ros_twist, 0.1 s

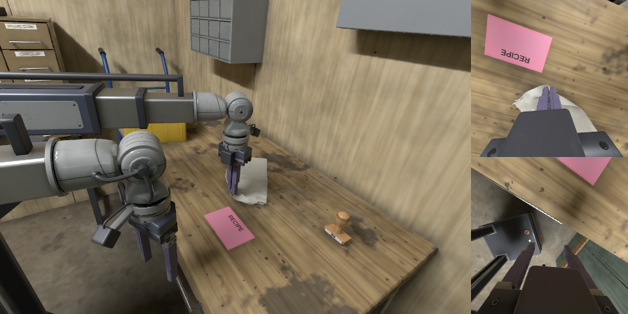R 474 125 937, 0 0 -100, 94 -34 0, 60. L 550 403 937, 0 0 -100, -93 37 0, 3. Camera 665 -145 1356, -18 85 -49, 97 23 6

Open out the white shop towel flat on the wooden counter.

right_twist: {linear: {x: 0.000, y: 0.000, z: 0.000}, angular: {x: 0.00, y: 0.00, z: 0.00}}
right_gripper: {position: 0.060}
left_twist: {linear: {x: -0.019, y: -0.023, z: 0.000}, angular: {x: 0.00, y: 0.00, z: 0.83}}
left_gripper: {position: 0.000}
